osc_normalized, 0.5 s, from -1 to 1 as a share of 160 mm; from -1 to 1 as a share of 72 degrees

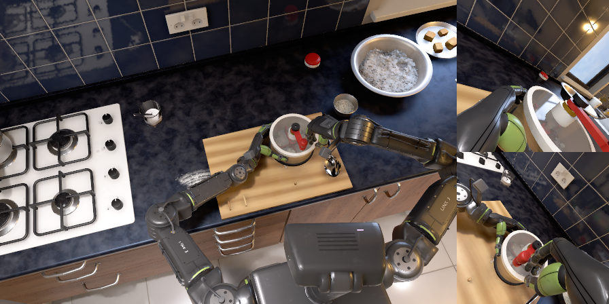R 462 -181 175, 1 0 -100, 91 41 1, 4, tips 15 37 125, 23 56 125, 7 57 125, -10 40 66, -22 39 59. L 550 -104 67, -1 -97 -26, -100 1 0, 96, tips 15 27 115, 21 -115 119, 4 -113 121, -12 -113 118, -28 -105 102. Base. Camera -39 186 1263, 44 -7 -89, -25 -97 -4

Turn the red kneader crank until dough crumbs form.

[0.237, 0.544, -0.008, 0.000, 0.000, 0.000, 0.90, 0.000, 0.000, 0.000, 0.000, 0.000, 0.000, 0.000, 0.000, 0.000, 0.000, 0.000, 0.000, 0.000, 0.000, 0.000, 0.002, 0.003, -0.001, 0.000, 0.000, 0.000, -1.00, 0.000, 0.000, 0.000, 0.000, 0.000, 0.000, 0.000, 0.000, 0.000, 0.000, 0.000, 0.000, 0.000, 0.000, 0.000, 0.000, 0.000, 0.000]
